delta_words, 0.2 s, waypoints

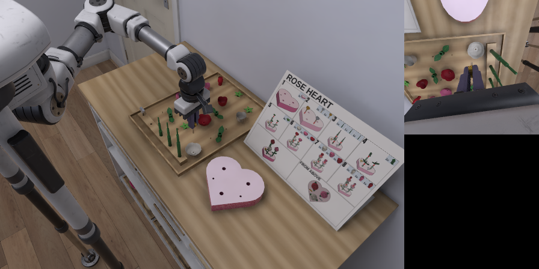R -31 720 663, 0 100 0, -69 0 -72, 7. Base. Camera 858, 0 76 65, 100 0 0

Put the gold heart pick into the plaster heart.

R right 50 down 1 near 94 ccw 5 close 7 B499500500
